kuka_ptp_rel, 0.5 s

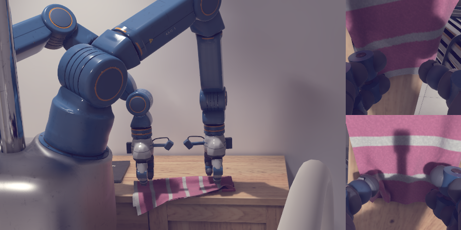R joints 31 44 -4 107 -37 21 -12, 400 -391 51, 2 1 -100, 98 21 2, 49, tips 0 -36 116, 15 35 118, -15 35 118. L joints -31 76 15 90 126 -41 -86, 364 -186 51, 2 1 -100, -99 -16 -2, 30, tips 0 27 115, 15 -26 117, -15 -26 117. Torso joints 252. Camera -969 -538 496, 96 19 -19, 18 -98 -5

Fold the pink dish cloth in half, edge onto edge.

R: PTP_REL {A1 -0.89, A2 4.48, A3 -1.80, A4 -2.41, A5 -0.84, A6 -1.82, A7 1.42}
R: GRIP(39.2)
R: SET_thumb({thumb_x 0.0, thumb_y 10.0, thumb_z -1.0})
R: SET_index({index_x 0.0, index_y -10.2, index_z -0.5})
R: SET_middle({middle_x 0.0, middle_y -10.2, middle_z -0.5})
L: PTP_REL {A1 -0.22, A2 3.60, A3 -1.58, A4 -2.24, A5 -0.61, A6 1.96, A7 0.82}
L: GRIP(27.4)
L: SET_thumb({thumb_x 0.0, thumb_y 2.1, thumb_z 2.4})
L: SET_index({index_x 0.0, index_y -3.0, index_z 1.4})
L: SET_middle({middle_x 0.0, middle_y -2.3, middle_z 2.4})
